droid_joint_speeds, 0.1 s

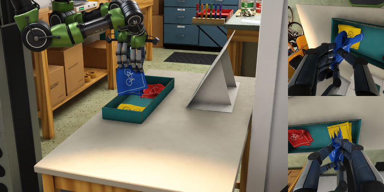R joints -30 11 96 35 -84 124, 470 77 192, 0 2 -100, 0 -100 -2, 0, tips 0 -6 147, 12 5 148, -12 8 148. L joints -17 -10 121 -11 -107 -72, 404 82 194, 14 -51 -85, 0 86 -51, 0, tips 0 8 143, 12 -7 145, -12 -8 145. Torso joints 770. Base. Camera 1001 -1373 621, -31 89 -34, 94 33 -1

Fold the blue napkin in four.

[0.28, -0.16, 0.20, 0.13, -0.18, -0.19, 1.00, 0.000, 0.000, 0.000, 0.000, 0.000, 0.000, 0.000, 0.000, 0.000, -0.37, 0.13, -0.11, -0.02, -0.09, 0.36, 1.00, 0.000, 0.000, 0.000, 0.000, 0.000, 0.000, 0.000, 0.000, 0.000, 0.000, 0.000, 0.000, 0.00]
